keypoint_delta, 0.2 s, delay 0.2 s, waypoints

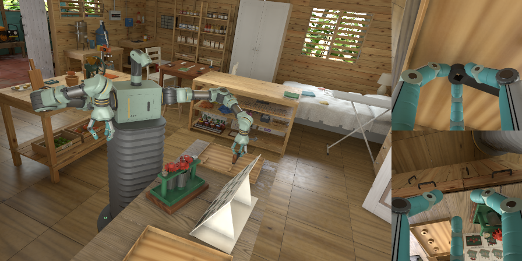R -361 582 1069, 0 100 -1, 90 0 44, 46, tips 0 -31 147, 27 15 147, -27 16 146. L 381 868 1515, -1 100 0, 56 1 -83, 23, tips 0 21 146, 15 -9 145, -17 -10 146. Base. Camera 910, 5 43 90, 99 -10 0

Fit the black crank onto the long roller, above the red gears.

R498500500506500502498500497t500500500i500500500m500500500 L433435426493500509509501486t500471483i468521474m533518474 B500500500
